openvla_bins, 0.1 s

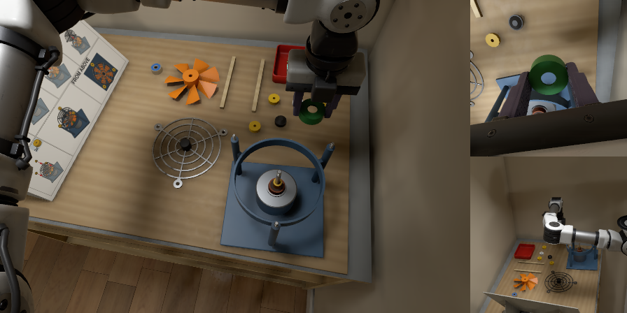R 143 -88 536, 6 45 89, 99 9 -11, 46. Base. Camera 605, -6 -44 -90

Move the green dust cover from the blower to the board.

135 128 145 128 128 128 83 128 128 128
